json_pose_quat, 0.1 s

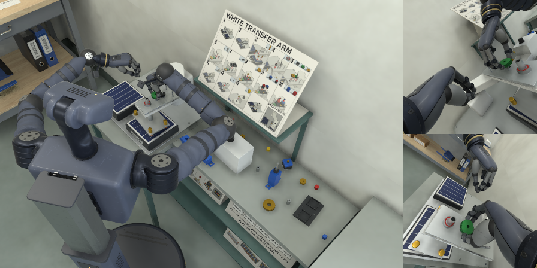R 563 -33 971, 0 0 -100, 71 70 0, 32, tips 15 22 124, 24 70 125, 6 69 125, -10 43 56, -22 42 51. L 652 83 987, 20 -48 -86, -32 79 -52, 0, tips 15 -41 124, 23 -50 125, 7 -50 125, -10 -41 61, -22 -40 55. Base. Camera -496 -497 2101, 61 15 -78, 22 -98 -2
{"right": {"position": [0.563, -0.033, 0.971], "rotation": [0.002, 0.386, 0.922, 0.000], "gripper": 0.032, "thumb": [0.015, 0.022, 0.124], "index": [0.024, 0.070, 0.125], "middle": [0.006, 0.069, 0.125], "ring": [-0.010, 0.043, 0.056], "little": [-0.022, 0.042, 0.051]}, "left": {"position": [0.652, 0.083, 0.987], "rotation": [0.052, -0.184, 0.946, -0.262], "gripper": 0.000, "thumb": [0.015, -0.041, 0.124], "index": [0.023, -0.050, 0.125], "middle": [0.007, -0.050, 0.125], "ring": [-0.010, -0.041, 0.061], "little": [-0.022, -0.040, 0.055]}, "base": [0.000, 0.000, 0.000]}

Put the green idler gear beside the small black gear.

{"right": {"position": [0.563, -0.033, 0.968], "gripper": 0.018, "thumb": [0.016, 0.038, 0.121], "index": [0.023, 0.061, 0.123], "middle": [0.006, 0.062, 0.123], "little": [-0.021, 0.041, 0.052]}, "left": {"thumb": [0.015, -0.045, 0.123], "index": [0.023, -0.048, 0.124], "middle": [0.006, -0.048, 0.124], "ring": [-0.010, -0.040, 0.061], "little": [-0.021, -0.040, 0.055]}}
